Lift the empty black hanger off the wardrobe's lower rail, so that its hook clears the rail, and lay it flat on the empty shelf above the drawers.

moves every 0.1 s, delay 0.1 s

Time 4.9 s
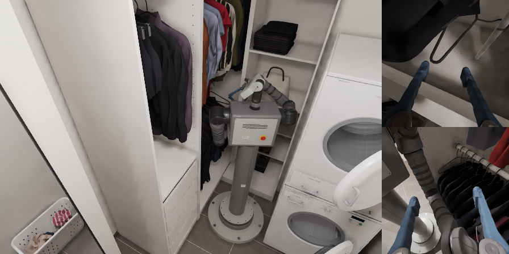C539 R589773666425550456443487581124e701785664 L595827745488532594488406531075e557839621

L500501501
L499505506499499501500
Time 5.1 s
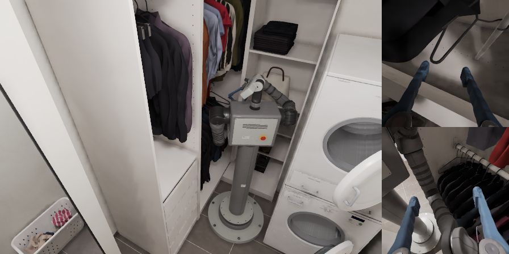C539 R589773666425550456443487581124e701785664 L595827745488532594488406531075e557839622

L499511512497498501500
L497517520496497501500
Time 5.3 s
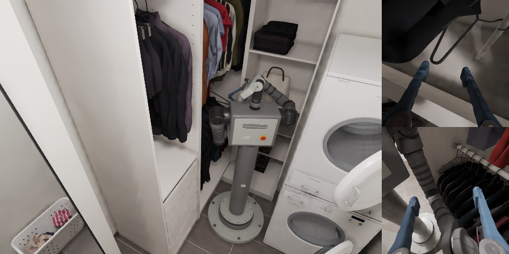C539 R589773666425550456443487581124e701786664 L594828746487533594488406531075e558839622

L497522525495497501500
L495522528496497501500
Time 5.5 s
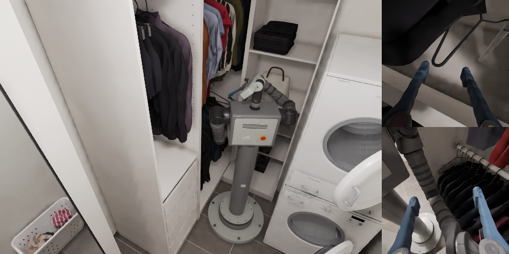C539 R589773666425550456443487581124e701786664 L594831749485535592488407534075e559838624

L495521529497498501500
L495517529
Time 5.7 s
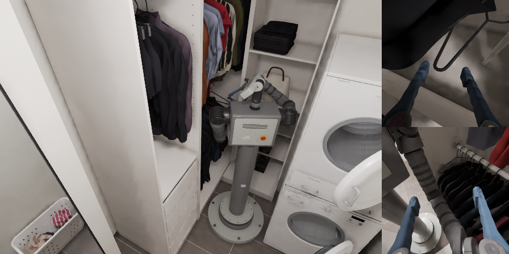C539 R589773666425550456443487581124e701786664 L593835754483537591488407536075e560836628

L495514528
L496511524
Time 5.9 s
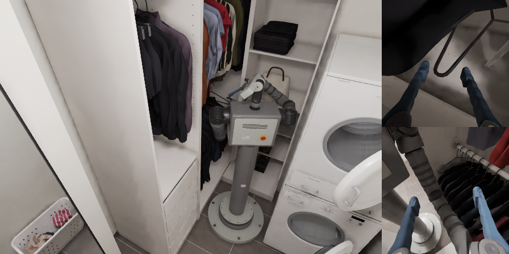C539 R589773666425550456443487581124e701785664 L593837758482538591488407536075e560834631

L496508521
L496505515
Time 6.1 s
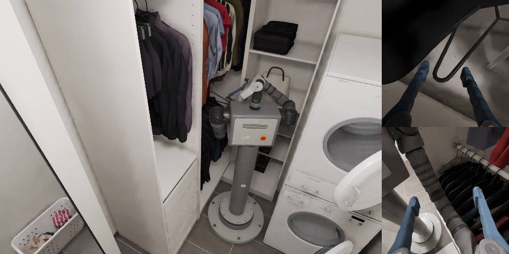C539 R589773666425550456443487581124e701785664 L592839763482538591488408536075e560833635

L497503510
L498500504501500500500
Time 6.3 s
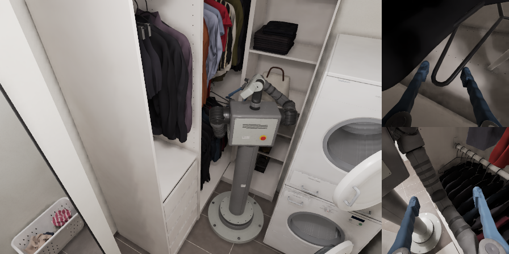C539 R589773666425550456443487581124e701785664 L591840766482538591488408536075e560831637

L500498501503500501500
L501494499506501503500
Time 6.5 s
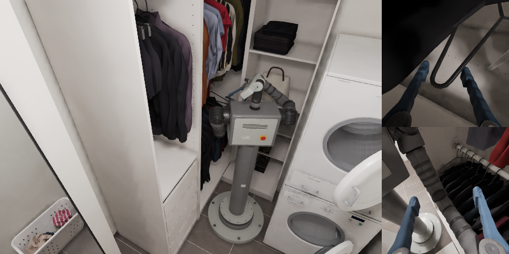C539 R589773666425550456443487581124e701785664 L591840767482538591488407536075e559831638

L501491498509501504500
L502488496512502505500
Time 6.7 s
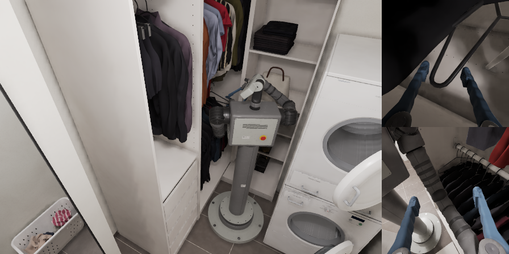C539 R589773666425550456443487581124e701786664 L591840767482535592489406533075e559831637

L504485495515502506500
L506484493516502507500
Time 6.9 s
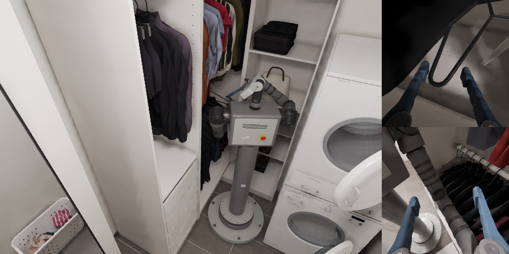C539 R589773666425550456443487581124e701786664 L591837766482526595493404526075e557832636

L508485492516502507500
L508487492514502506500
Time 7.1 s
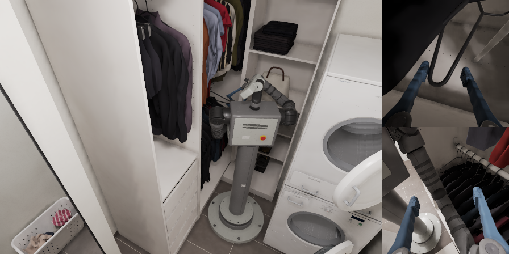C539 R589773666425550456443487581124e701786664 L592835765482519597496402518075e555833635

L507489493512501505500
L504493496
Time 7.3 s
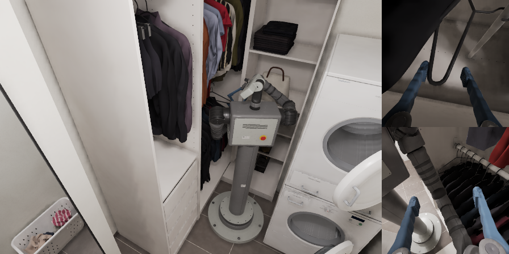C539 R589773666425550456443487581124e701786664 L594833764483510598500400510075e554834634

hold
hold
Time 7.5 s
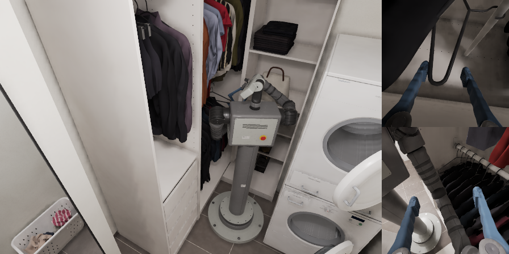C539 R589773666425550456443487581124e701786664 L595831763483503598503400504075e554834633

hold
L500500500500500500460
L500500500500500500460
L500500500500500500460
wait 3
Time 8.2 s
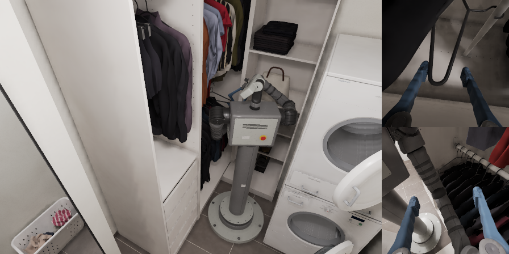C539 R589773666425550456443487581124e701786664 L595831763483503598503400503075e554834633

hold
L500500500500500500460
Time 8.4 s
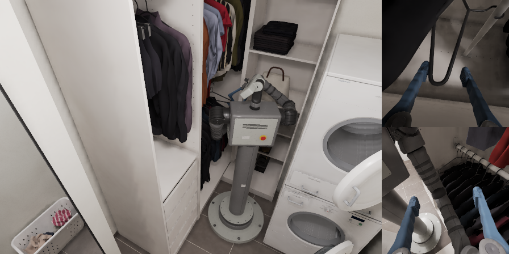C539 R589773666425550456443487581124e701786664 L595831763483503598503400503064e554834633

L500500500500500500460
L500500500500500500490
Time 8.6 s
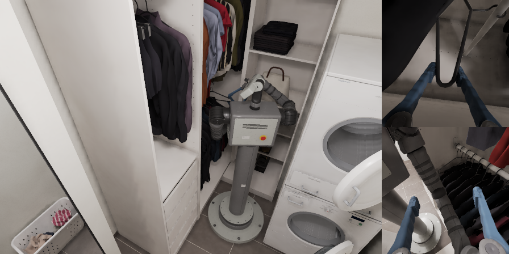C539 R589773666425550456443487581124e701786664 L595831763483503598503400503041e554834633

L500500500500500500490
L500500500500500500490
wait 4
L500498500
L500496499500500499500
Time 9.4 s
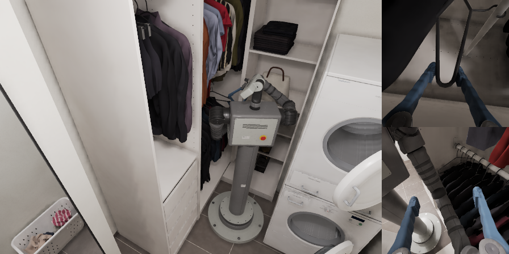C539 R589773666425550456443487581124e701786664 L595831763483503598503400503041e554834633

L500493499499500499500
L500491499499500498500
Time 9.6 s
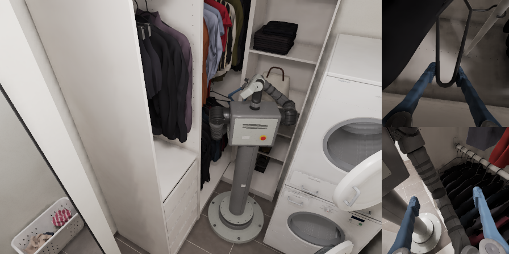C539 R589773666425550456443487581124e701786664 L595830763483503598502400504041e554834633

L499490499
L499490499499500498500
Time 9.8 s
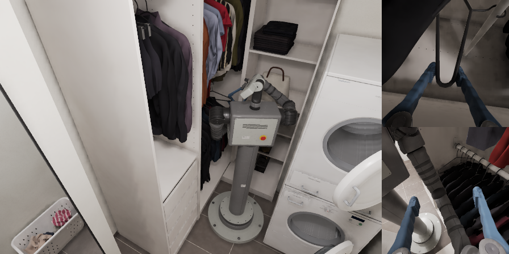C539 R589773666425550456443487581124e701786664 L595829763483504598501400504041e554834633

L499490499498500498500
L499491500
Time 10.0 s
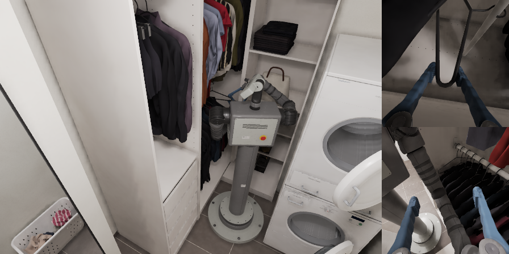C539 R589773666425550456443487581124e701786664 L594827762483505598500400505041e554834633

L499491500498500498500
L498490501
